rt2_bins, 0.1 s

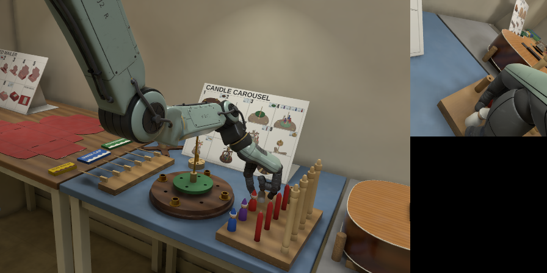R 656 -158 48, 2 -5 -100, 36 -93 5, 15, tips 20 32 149, 20 81 150, 8 52 90, -14 48 80. Base. Camera -221 -413 527, 84 43 -34, 48 -87 7

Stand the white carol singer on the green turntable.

0 128 128 128 128 128 128 233 128 130 128 128 127 128 128 128 128 128 128 128 128 128 128
